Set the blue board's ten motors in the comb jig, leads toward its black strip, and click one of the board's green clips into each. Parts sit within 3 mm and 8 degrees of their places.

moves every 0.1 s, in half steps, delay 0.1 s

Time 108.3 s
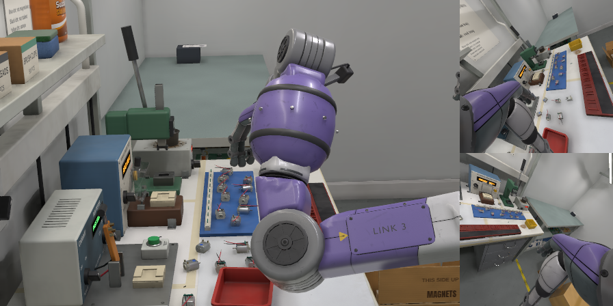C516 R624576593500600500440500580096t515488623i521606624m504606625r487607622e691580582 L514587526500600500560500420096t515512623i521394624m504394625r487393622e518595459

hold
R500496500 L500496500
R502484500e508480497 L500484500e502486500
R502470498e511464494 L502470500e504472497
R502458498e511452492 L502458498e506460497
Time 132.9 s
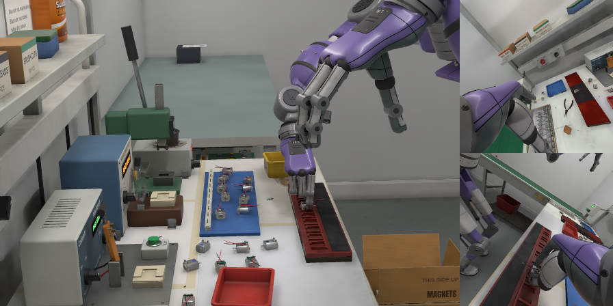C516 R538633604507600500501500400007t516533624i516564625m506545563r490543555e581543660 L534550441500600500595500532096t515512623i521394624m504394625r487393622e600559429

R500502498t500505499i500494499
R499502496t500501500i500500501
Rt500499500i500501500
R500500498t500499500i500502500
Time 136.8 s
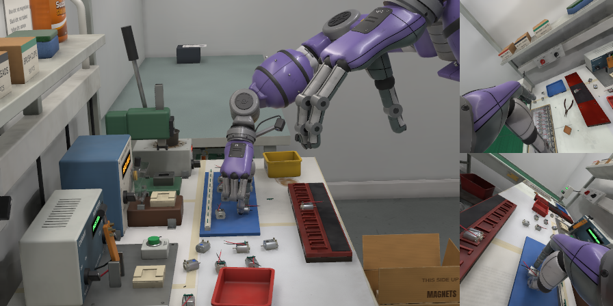C516 R503636609500600500478500403012t515528625i515566626m507543574r490540566e565550652 L533550441500600500595500532096t515512623i521394624m504394625r487393622e600559429

R500500500
hold
Rt500503500i501496500
Rt500506500i501493500
Ri501493500
Rt500503499i500496499
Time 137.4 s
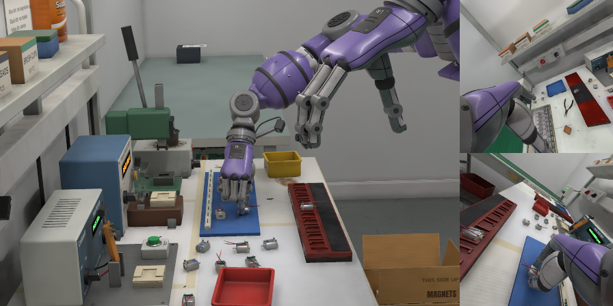C516 R503636609500600500478500403009t515530625i515563626m507543574r490540566e565551652 L534550441500600500595500532096t515512623i521394624m504394625r487393622e600559429

Rt500507497i501492497m500500498r500500499
Rt501512496i502488496m500500497r500500497
Rt501513496m500500497
Rm500500497r500500497
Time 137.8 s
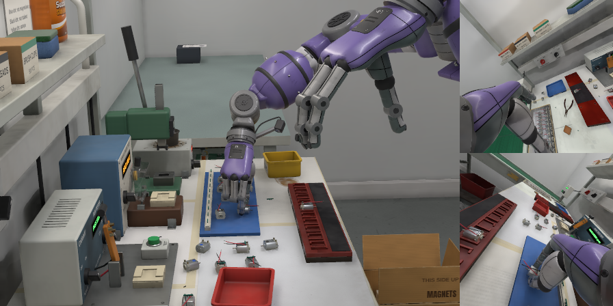C516 R503636609500600500478500403008t515530624i516562626m507544572r490540564e565551652 L533550441500600500595500532096t515512623i521394624m504394625r487393622e600559429

Ri501489496m500500497r500500497
Rm500500497
Rm500500497r500501497
hold
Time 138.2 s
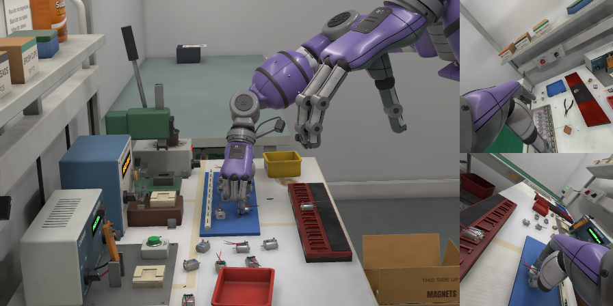C516 R503636609500600500478500403007t515531624i515562625m507544568r490541560e565551652 L533550441500600500595500532096t515512623i521394624m504394625r487393622e600559429

R500496500m500500497r500501497
R500490500
R500482500m500500497r500501498
R502472500
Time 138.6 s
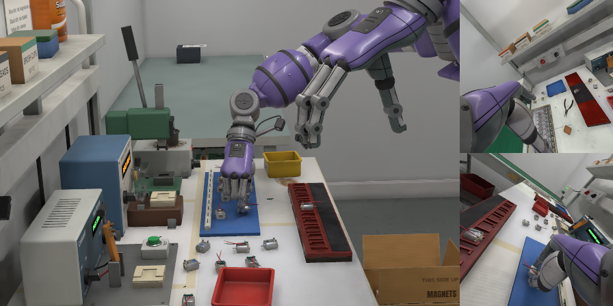C516 R503635609500600500478500403007t515531624i515562625m507544565r490542557e565550652 L533550441500600500595500532096t515512623i521394624m504394625r487393622e600559429

R517454491500498498500
R540442483499492496500m500501499r500501499
R573448467499486494500
R602464454499482494500
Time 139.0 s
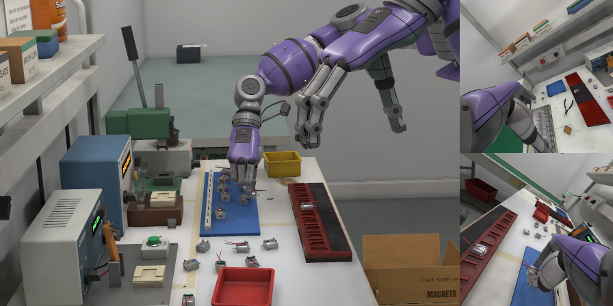C516 R509625606501600500481500402008t515531624i515562625m507544563r490543556e570547655 L533550441500600500595500532096t515512623i521394624m504394625r487393622e600559429

R621488446499478492500
R617508449499478492500
R592520459497484492500
R558524474497490494500
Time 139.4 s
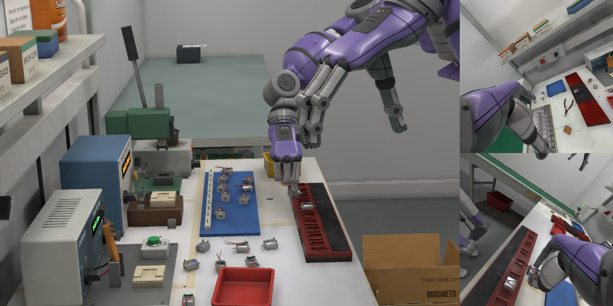C516 R532624596505600500496500400008t516531624i515562625m507545563r490543555e579542660 L534550441500600500595500532096t515512623i521394624m504394625r487393622e600559429

R530528487
R509528494500498498500
R502522500
R498512500
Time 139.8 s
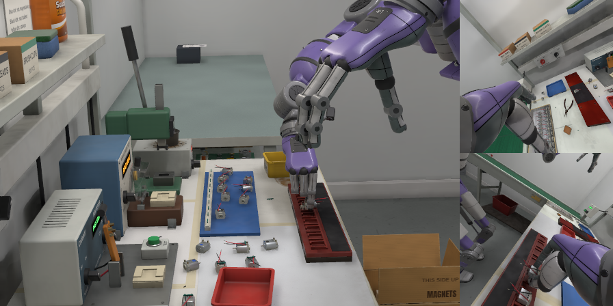C516 R538629594507600499499499400008t516531624i515562625m507545563r490543555e578543660 L534550441500600500595500532096t515512623i521394624m504394625r487393622e600559429

hold
hold
hold
R500504500500498500500
R500510500
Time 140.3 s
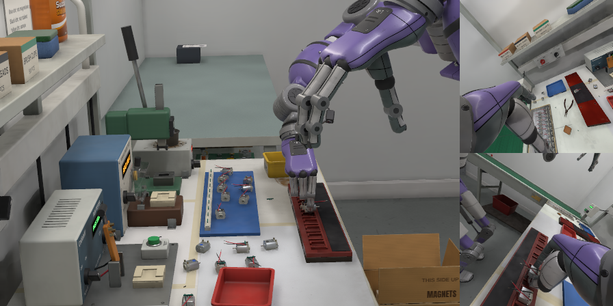C516 R537630594507600499499499400008t516531624i515562625m507545563r490543555e578543659 L533550441500600500595500532096t515512623i521394624m504394625r487393622e600559429

R500512500500498500500
R500510500
R498506500
R496502501
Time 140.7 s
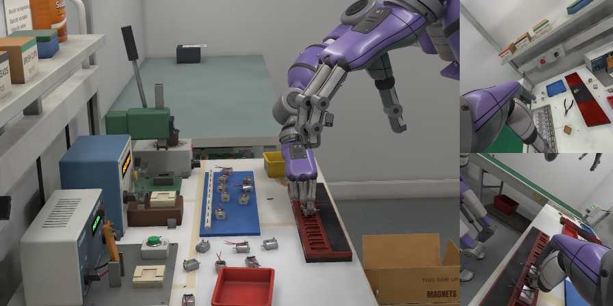C516 R537632594507600499500499400008t516531624i515562625m507545563r490543555e576544659 L533550441500600500595500532096t515512623i521394624m504394625r487393622e600559429

R496502501
R498504500
hold
hold
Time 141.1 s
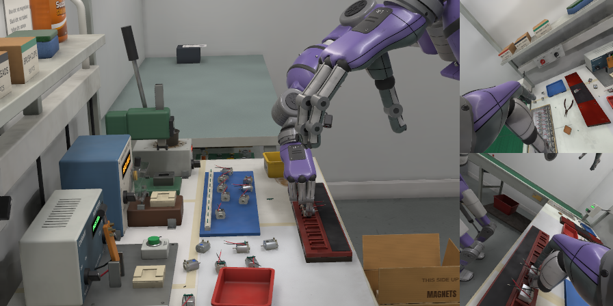C516 R537633594507600499500499400008t516531624i515562625m507545563r490543555e576545659 L534550441500600500595500532096t515512623i521394624m504394625r487393622e600559429

Rt500509498i501492498
Rt500503499i500497499
Rt500499500i500501500
Rt500499500i500501500
Rt500499500i500502500
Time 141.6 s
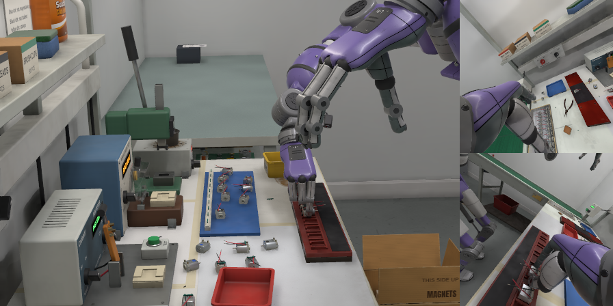C516 R537633594507600499500499400010t515529624i515563625m507545563r490543555e576545659 L534550441500600500595500532096t515512623i521394624m504394625r487393622e600559429

Rt500499500i500502500
hold
Ri500501500
hold
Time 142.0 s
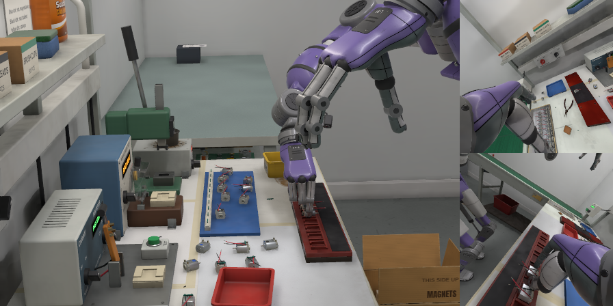C516 R537633594507600499500499400011t515529624i515565625m507545563r490543555e576545659 L534550441500600500595500532096t515512623i521394624m504394625r487393622e600559429

Rt500498500
R500498500
R500494500
R500488500
R500480500t500501500i500501500m500500502r500499502
R498472500500502502500t500501500m500499506r500499505
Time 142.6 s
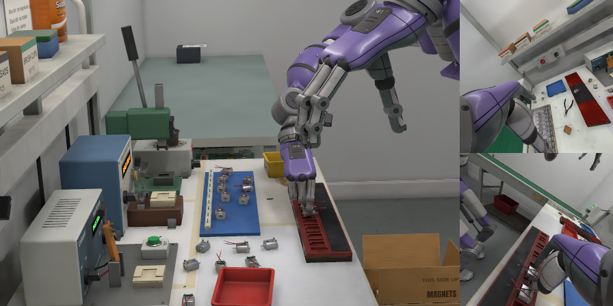C516 R537632594507600499500499400013t515527624i515565625m507545563r490543555e576544659 L533550441500600500595500532096t515512623i521394624m504394625r487393622e600559429

R484466503500512502500r500499505
R468462506500528502500m499500504r500499505
R441466512500552502500m499501504r500499505
R422476520500572502500r500499504
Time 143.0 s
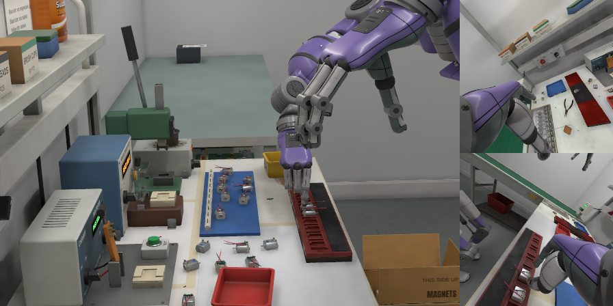C516 R534625594506600499491500400012t515528624i515566625m507544569r490542561e579542660 L534550441500600500595500532096t515512623i521394624m504394625r487393622e600559429

R414488521501580504500m500500502r500499503
R416496519503578504500m500500502
R420500516503574504500
R422500518503574504500m500500502
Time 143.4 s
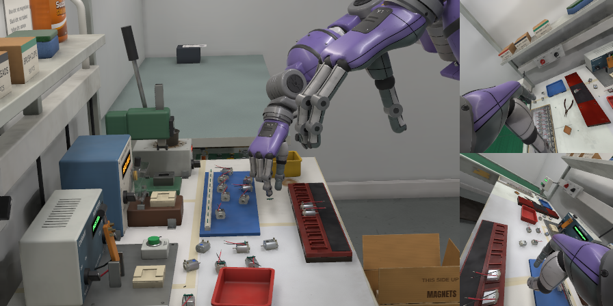C516 R515622599504600498436501423013t515528624i515566625m506544572r490540566e579541660 L534550441500600500595500532096t515512623i521394624m504394625r487393622e600559429

R420504518503576504500
R412508519505580503500
R416514519505576503500
R433520514505560503500
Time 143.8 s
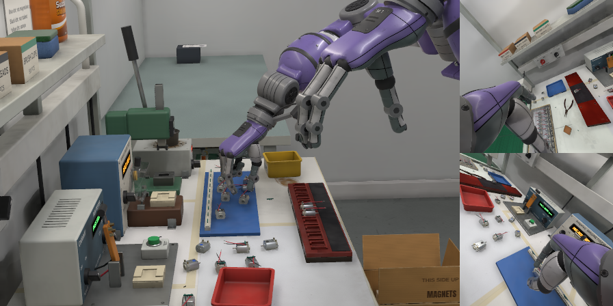C516 R500623602502600498408501460012t515528624i515566625m506544574r490540566e574545658 L534550441500600500595500532096t515512623i521394624m504394625r487393622e600559429

R459526509503538504500
R480528503502518502500
R494526501502506502500
R500518500
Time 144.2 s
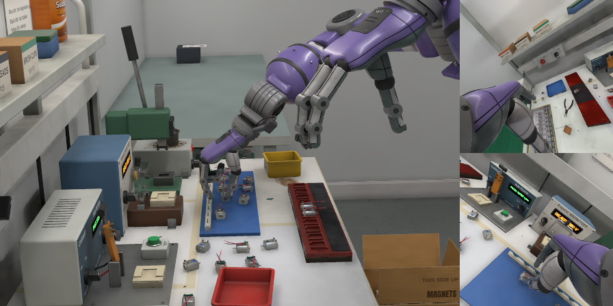C516 R490628604500600499400500490012t515528624i515566625m506544574r490540566e566551653 L534550441500600500595500532096t515512623i521394624m504394625r487393622e600559429

R502510500
hold
R500502500
hold
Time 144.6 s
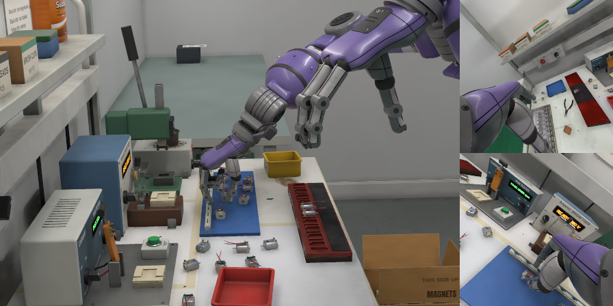C516 R490630604500600500400500490012t515528624i515566625m506544574r490540566e566551653 L533550441500600500595500532096t515512623i521394624m504394625r487393622e600559429

hold
R500508500500502500500e493496497
R500514502500504500500
R498508500500504500500
hold
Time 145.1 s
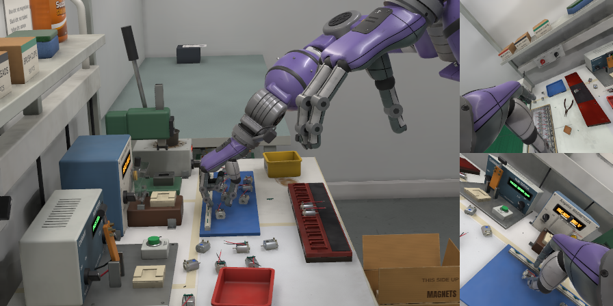C516 R490631604500600500400500492012t515528624i515566625m506544574r490540566e565551652 L534550441500600500595500532096t515512623i521394624m504394625r487393622e600559429

hold
R500500502
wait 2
R504508499
R506516501
R506518501
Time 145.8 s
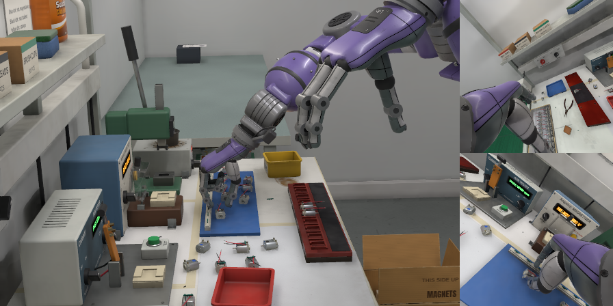C516 R491632604500600500400500493012t515528624i515566625m506544574r490540566e565551652 L534550441500600500595500532096t515512623i521394624m504394625r487393622e600559429

R504512501
R508506501
R514504500
R508506501
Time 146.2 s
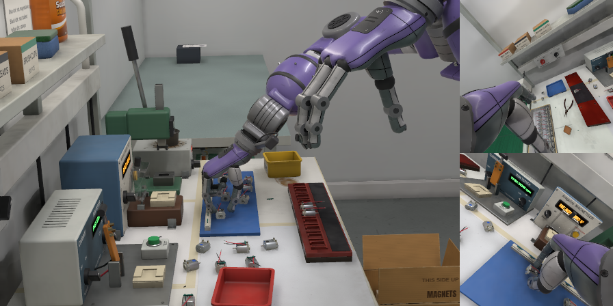C516 R492635604500600500400500493012t515528624i515566625m506544574r490540566e565552652 L533550441500600500595500532096t515512623i521394624m504394625r487393622e600559429

R498512500
hold
hold
hold
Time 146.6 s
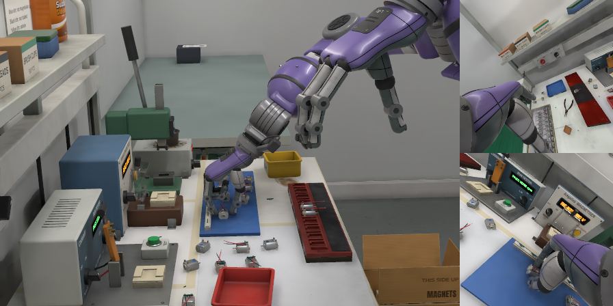C516 R493636604500600500400500493013t515528624i515566625m506544574r490540566e565552652 L533550441500600500595500532096t515512623i521394624m504394625r487393622e600559429

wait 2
Rt500504500i500496500
hold
Rt500504500i500496500
Rt500501499i500498499
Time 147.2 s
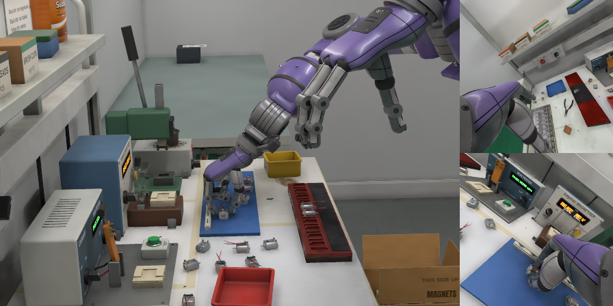C516 R492636604500600500400500493009t515530624i515564626m506544574r490540566e565552652 L534550441500600500595500532096t515512623i521394624m504394625r487393622e600559429

Rt500505498i501494498m500499499r500500499
Rt500510497i501490497m500500497r500500497
Rt500511497i501490497
Rt501511497m500500497r500500497
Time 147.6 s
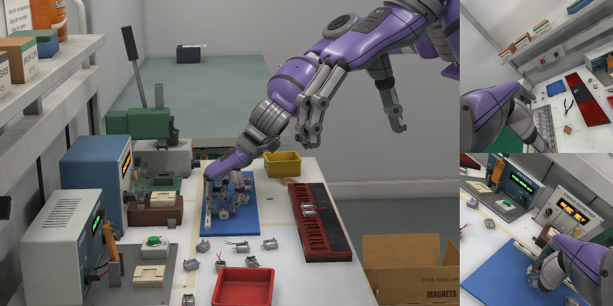C516 R492636604500600500400500493008t515531624i515563625m506544572r490540564e565552652 L533550441500600500595500532096t515512623i521394624m504394625r487393622e600559429

Rm500500497r500500497
Rm500500497
Rm500500497r500500497
R500498498
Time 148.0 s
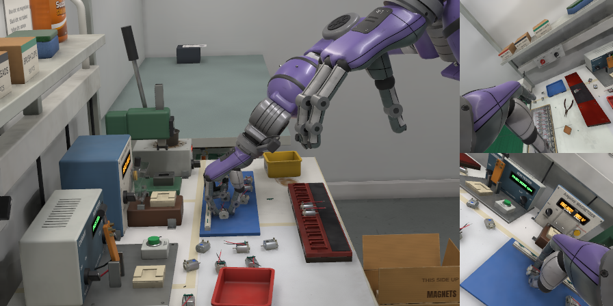C516 R492636604500600500400500493007t515531624i515563625m506544568r490540560e565552652 L533550441500600500595500532096t515512623i521394624m504394625r487393622e600559429

R500494498m500500497r500501497
R500486500
R500478502m500500497
R506464501500506500500m500501498r500501499
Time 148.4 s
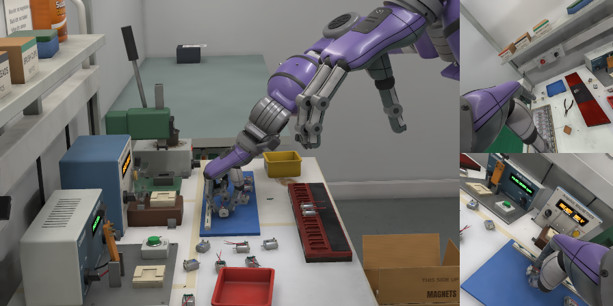C516 R492634604500600500400500493007t515531624i515563625m507544565r490541557e565552652 L533550441500600500595500532096t515512623i521394624m504394625r487393622e600559429

R516448501500516500500
R536442506502536500500
R558452508502558500500
R571472512504574499500
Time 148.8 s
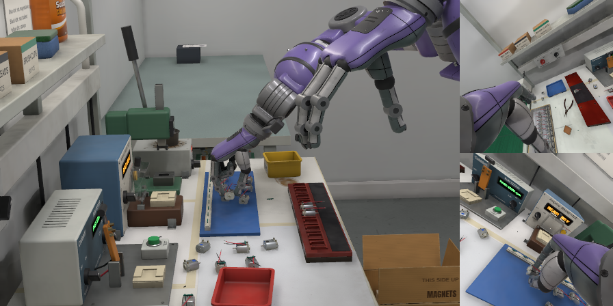C516 R498624605500600501401500511008t515531624i515563625m507545563r490542556e569548655 L533550441500600500595500532096t515512623i521394624m504394625r487393622e600559429

R575490513504578499500
R577498513504580499500
R579500512504582499500
R579502512504582497500
